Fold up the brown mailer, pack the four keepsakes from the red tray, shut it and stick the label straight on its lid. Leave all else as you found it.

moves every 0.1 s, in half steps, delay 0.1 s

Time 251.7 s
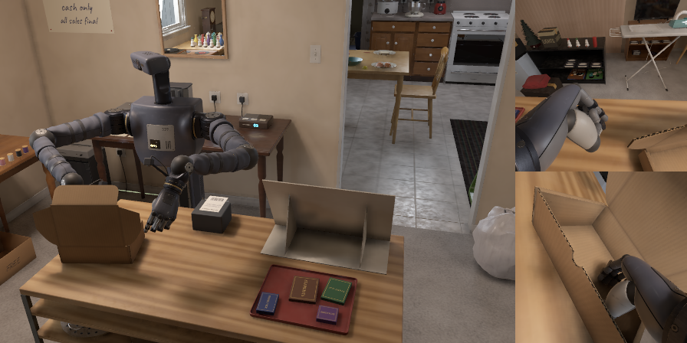C526 R345736598501600496547496412030t513530621i520575625m504575625r488578622l472580609e282671679 L409697553447585495492501600000t521456580i517453624m506456575r490460566l478462560e484677639

Lt496532542i500460503m498478541r499490539l501499526
Lt495550532i503456497m498445543r498453553l497475545
Lt497544513i505471496m499448526r498436538l492440536
Lt498526499i504483496m501467506r499454514l494444515
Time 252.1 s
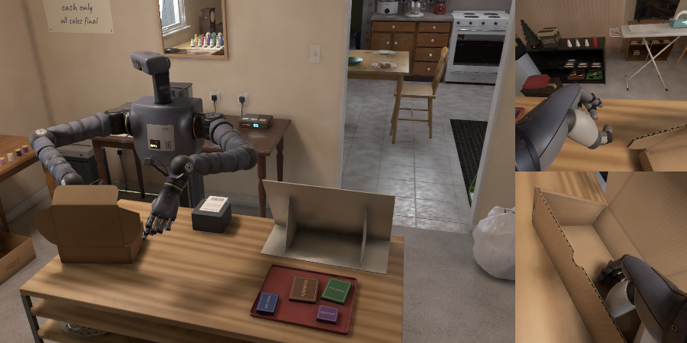C526 R345736598501600496547496412030t513530621i520575625m504575625r488578622l472580609e282671679 L409697553447585495492501600049t517486624i517411628m504432619r489447610l477459591e484677639

Lt499510498m500484500r500480499l498464495
Lr500490498l501485494
hold
Lt500496501i500504501m500504499r500503499l501509504
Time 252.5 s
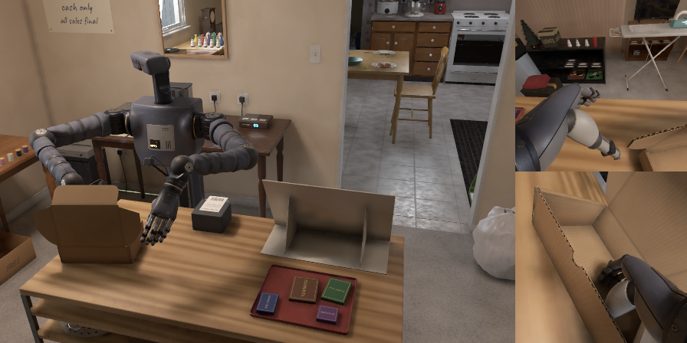C526 R345736598501600496547496412030t513530621i520575625m504575625r488578622l472580609e282671679 L409697553447585495492501600096t515512623i521394624m504395626r488398622l471399604e484677639

Lt500488501i500512501m500512499r500511500l500508504
Lt500485501i500513501m500512500r500511500l500507503
Lt500488500i500511500m500513500r500511500l500508503
Lt500489500i500511500m500513501r500511500l500516503
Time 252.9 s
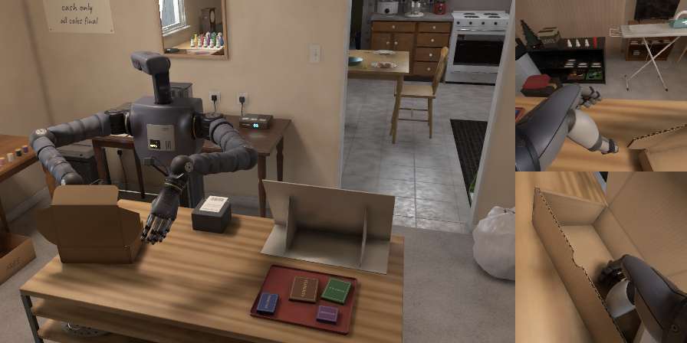C526 R345736598501600496547496412030t513530621i520575625m504575625r488578622l472580609e282671679 L409697553447585495492501600080t515500625i521406626m504405625r488405622l472405607e484677639

Lt500488500i500511500m500512500r500511500l500515502
Lt500488500i500511500m500512500r500512500l500504500
Lt500497500i500501500m500501500r500506500l500500499
Lt501486498i500507499m500504499r500505500l500502500
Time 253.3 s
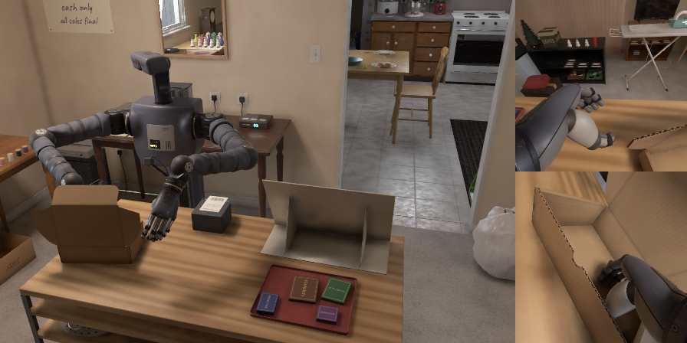C526 R345736598501600496547496412030t513530621i520575625m504575625r488578622l472580609e282671679 L409697553447585495492501600050t515486625i521420626m504421625r488419622l472420610e484677639

Lt500497500i500504500m500503500
Lt501490498i500508499m500505499
Lt500504500i500501500m500501500
Li500499500
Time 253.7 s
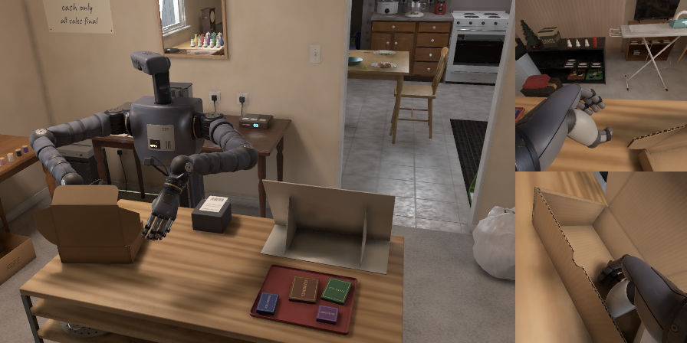C526 R345736598501600496547496412030t513530621i520575625m504575625r488578622l472580609e282671679 L409697553447585495492501600037t515477624i521426625m504425625r488424622l472422610e484677639

Lt499505501
L495506497
L476512501e490494493
L457516507502500501500
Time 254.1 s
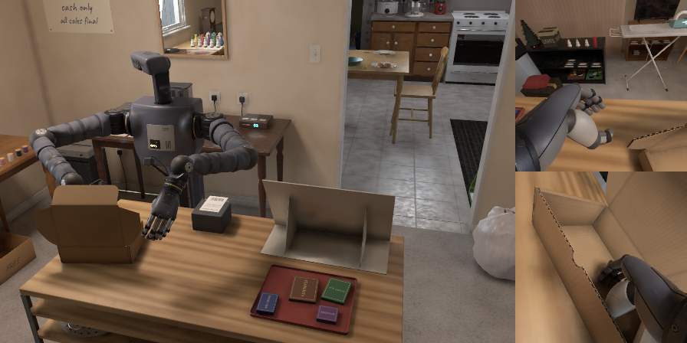C526 R345736598501600496547496412030t513530621i520575625m504575625r488578622l472580609e282671679 L409697553447585495492501600041t515481624i521425625m504425625r488424622l472422610e484677639

L458512523502500504500
L473510540500500507500
L484510552498500513500
L483512558499500519500t501501500
